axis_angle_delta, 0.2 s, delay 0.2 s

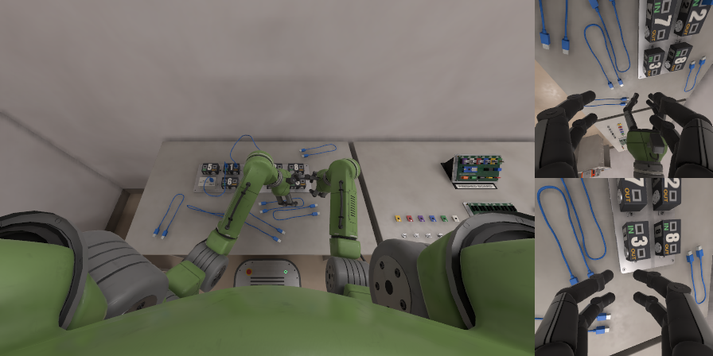R 469 -221 121, 27 10 -96, 96 -10 26, 27, tips 19 -22 147, 18 21 146, -18 21 146, -18 -21 146. L 403 -98 212, 13 -48 -87, 97 -13 21, 80, tips 19 48 147, 18 -48 147, -18 -48 147, -18 48 147. Base. Head 0 60. Camera 100 -1 848, 49 0 -87, 0 -100 0

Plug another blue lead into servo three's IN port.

right position: -4.4 -2.5 -6.2; rotation: -0.39 0.52 0.76 21.9; gripper: 2.6; thumb: 0.0 0.1 0.0; index: 0.0 0.0 0.0; middle: 0.0 -0.1 0.0; ring: 0.0 0.1 0.0
left position: -7.1 -1.7 -3.7; rotation: -0.30 -0.87 -0.40 26.1; gripper: 7.7; thumb: 0.0 -0.3 0.0; index: 0.0 0.2 0.0; middle: 0.0 0.2 0.0; ring: 0.0 -0.2 0.0
base: 0.0 0.0 0.0
head: -0.1 0.0
